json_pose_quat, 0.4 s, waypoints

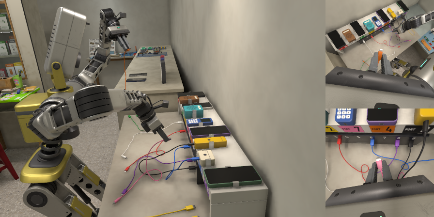R 458 -117 134, 48 12 -87, 23 -97 0, 15. L 321 248 464, 42 -49 -77, -76 -65 0, 11. Base. Camera 393 -988 610, 7 93 -37, 99 -10 -6
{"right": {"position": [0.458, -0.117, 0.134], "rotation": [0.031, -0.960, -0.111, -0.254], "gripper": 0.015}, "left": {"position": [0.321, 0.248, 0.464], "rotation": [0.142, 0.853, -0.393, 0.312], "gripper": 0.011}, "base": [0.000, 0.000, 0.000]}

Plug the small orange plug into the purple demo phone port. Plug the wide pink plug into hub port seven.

{"right": {"position": [0.513, -0.122, 0.084], "rotation": [-0.001, -0.968, 0.012, -0.252], "gripper": 0.000}, "left": {"position": [0.317, 0.243, 0.512], "rotation": [0.165, 0.834, -0.408, 0.333], "gripper": 0.000}}
